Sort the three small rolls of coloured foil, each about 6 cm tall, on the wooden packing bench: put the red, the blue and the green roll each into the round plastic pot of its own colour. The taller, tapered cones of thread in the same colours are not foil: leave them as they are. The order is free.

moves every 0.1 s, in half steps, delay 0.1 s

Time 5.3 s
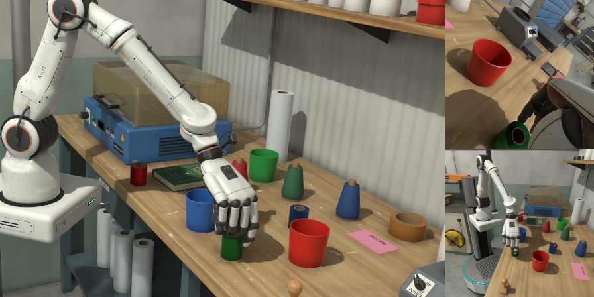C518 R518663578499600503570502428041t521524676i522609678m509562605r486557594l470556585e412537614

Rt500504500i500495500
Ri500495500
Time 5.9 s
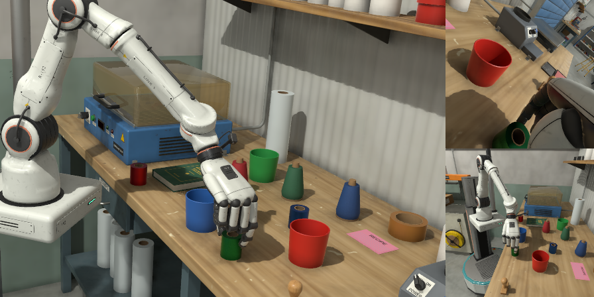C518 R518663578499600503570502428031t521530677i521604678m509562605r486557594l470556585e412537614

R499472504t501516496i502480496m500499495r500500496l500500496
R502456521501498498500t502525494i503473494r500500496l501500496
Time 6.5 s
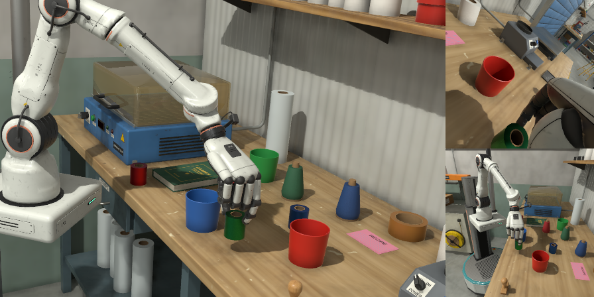C518 R520651588500600503572502431028t521532676i521600678m509561597r486557587l470557578e405535616

R507476542500494500500m500500496r500501496l500501497
R502486524
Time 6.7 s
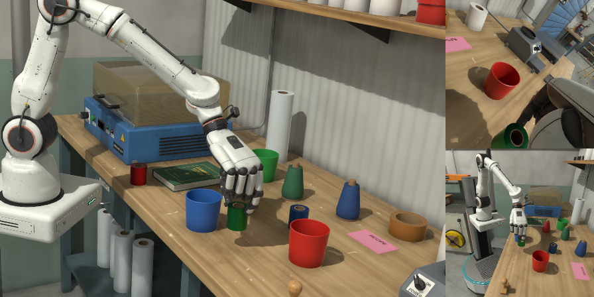C518 R521648593500600502573501432028t521532676i521600678m509561595r486557585l470557577e404534618

R500494507m500501496r499501496l500501497
hold
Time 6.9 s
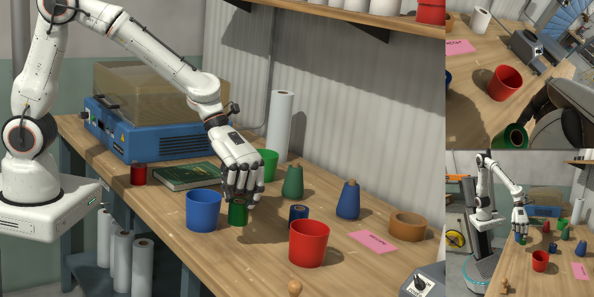C518 R522647596500600502574501433027t521532676i521600678m509561593r486558583l470558575e403534618

hold
R503488527502496501500m500502498r500502498l500501499
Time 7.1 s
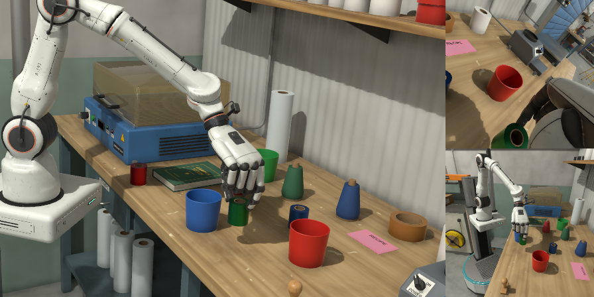C518 R522647595500600502574501433028t521532676i521600678m509562590r486558581l469559573e403534618

R508474557502494501500
R515460582500492500500
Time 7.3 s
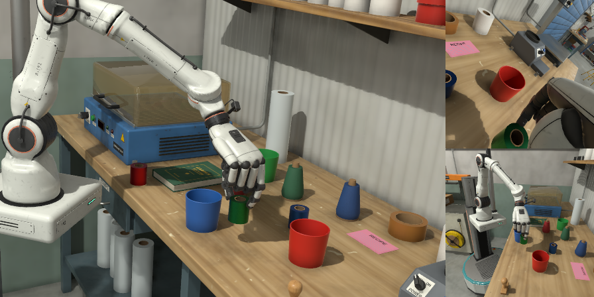C518 R522646599500600503575502434029t521532676i521600678m509563589r486559580l469559573e403534619

R518454597500490500500
R518456605500490500500
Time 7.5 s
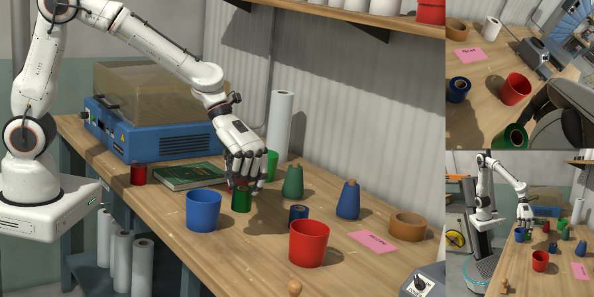C518 R524641609500600502577502436029t521532676i521600678m509564589r486560580l469560573e403534620

R520460606502490501500
R520466606503490500500
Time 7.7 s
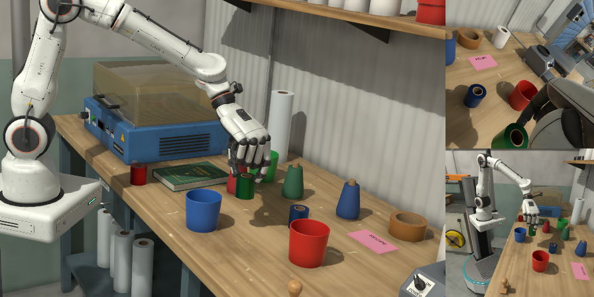C518 R527637621500600502579501439029t521532676i521600678m509564589r486560580l469560572e403534622

R518470605503488500500
R518474605503488500500
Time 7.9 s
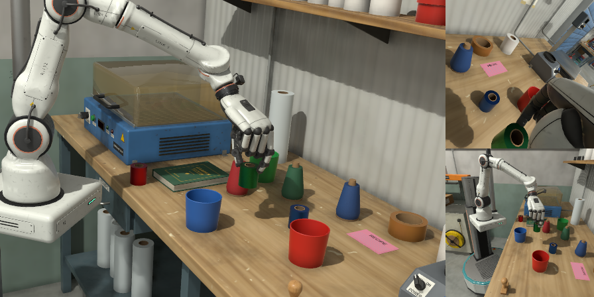C518 R529633632500600502582501442029t521532676i521600678m509564589r486560580l469560572e404534624

R519478603502490501500
R519480603502490501500
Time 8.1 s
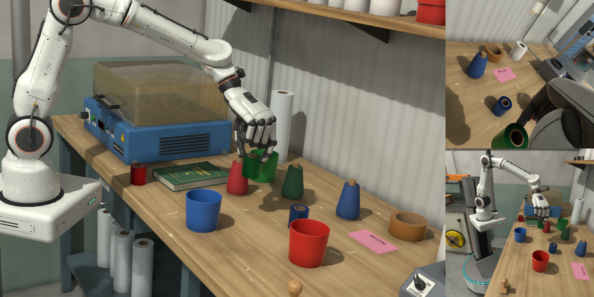C518 R531631643499600502584502446029t521532676i521600678m509564589r486560580l469560572e407535627

R521478604503490500500
R521480604503488500500
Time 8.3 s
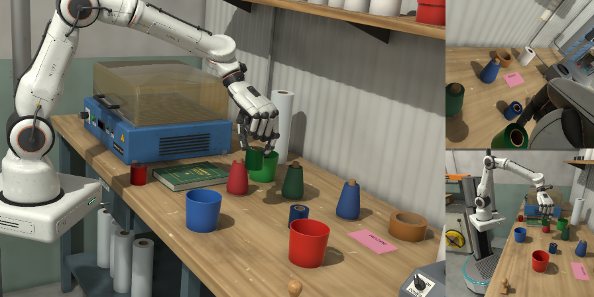C518 R534629655499600502586502449029t521532676i521600678m509564589r486560580l469560572e410537630

R518484605503488500500
R520490606503490500500
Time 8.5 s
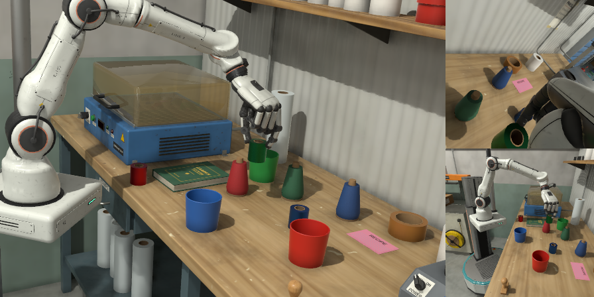C518 R537627670499600502588502453029t521532676i521600678m509564589r486560580l469560572e416540636

R519496607501490498500
R519502607501490498500
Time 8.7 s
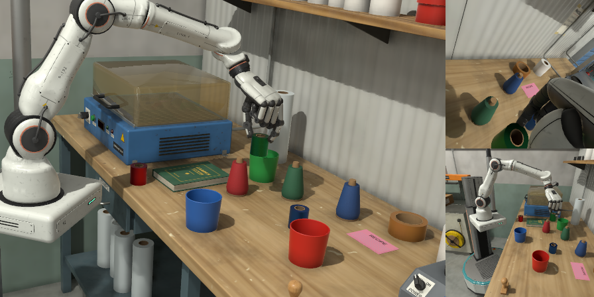C518 R538626679499600502590502455029t521532676i521600678m509564589r486560580l469560572e418541639

R515508605501490498500
R518514605503488500500t503524494r499501500
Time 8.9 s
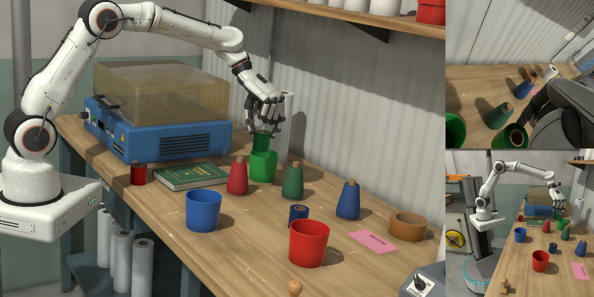C518 R541627690499600502591502459029t521532676i521600678m509564589r486560580l469560572e422545644

R521520604503488500500
R520524591503490500500
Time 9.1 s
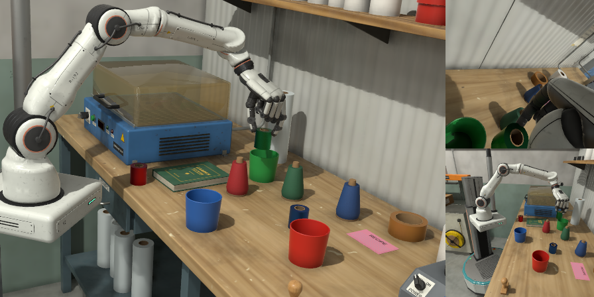C518 R543629702498600502593502463029t521532676i521600678m509564589r486560580l469560573e426550650

R514524572502494497500
R510520551502494497500
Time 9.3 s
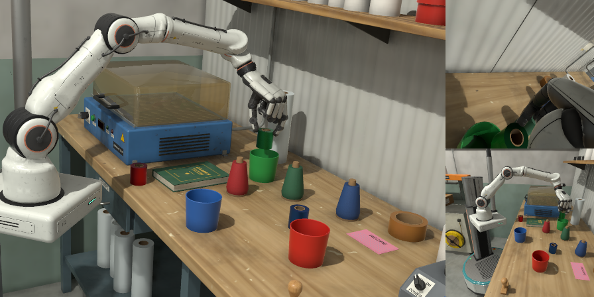C518 R545632712498600501594503466029t521532676i521600678m509564589r485560580l469560573e431556656

R507514535
R504506515
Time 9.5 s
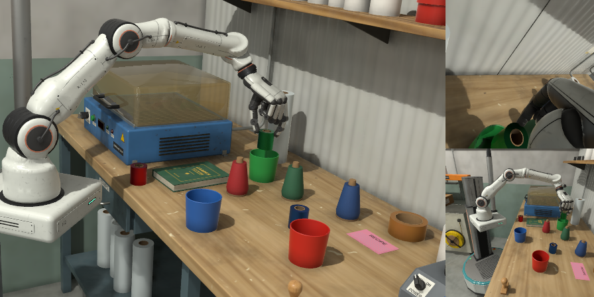C518 R546635717498600501595502468029t521532676i521600678m509564589r485561580l469560573e433560660

hold
hold
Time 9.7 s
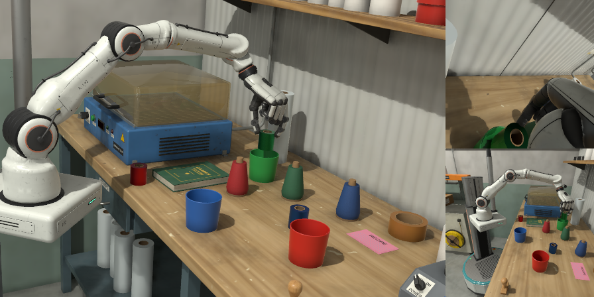C518 R547636719498600502595502468029t521532676i521600678m509564589r485561580l469560573e434562661

hold
hold
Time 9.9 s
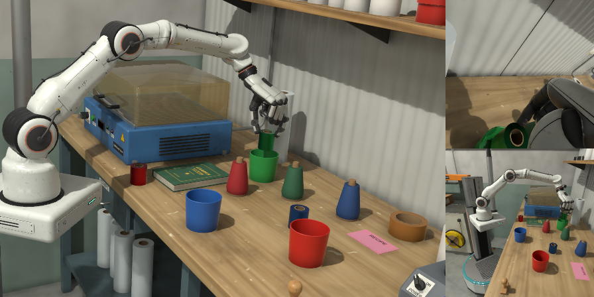C518 R547635718499600502595502468029t521532676i521600678m509564589r485561580l469560573e434561661

R500512497
R499532494
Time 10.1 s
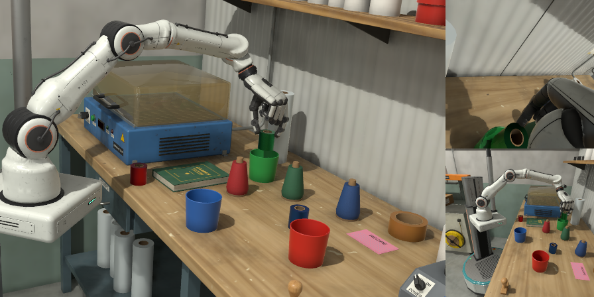C518 R547636719499600502595502468029t521532676i521600678m509564589r485561580l469560573e434561661

R499556494
R497564493
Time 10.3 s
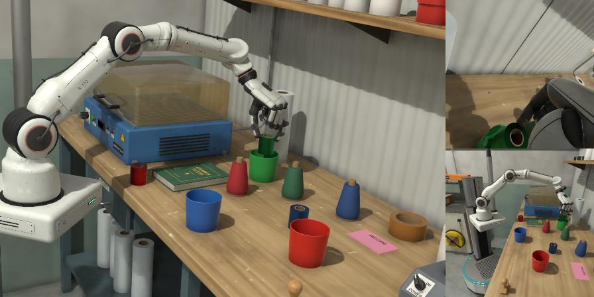C518 R547641718499600502595502468029t521532676i521600678m509564589r485561580l469560573e434562661

R498550496
R497530498
